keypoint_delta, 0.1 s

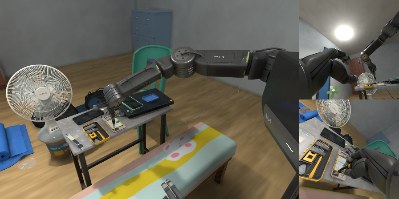R -177 503 712, 2 100 7, -35 -6 93, 6, tips 13 30 104, 20 48 105, 5 49 105, -8 36 46, -19 35 42. L 58 492 326, -43 19 89, 43 90 2, 41, tips 12 -13 105, 20 -66 106, 5 -66 105, -8 -34 55, -18 -33 50. Camera 602, 0 50 87, 100 0 0

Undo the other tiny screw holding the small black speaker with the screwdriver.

R500502500498500505503501494t502519492i498490496m500491496r500499501l500500500 L500500500499500500499500501t500500500r500500500l500500499
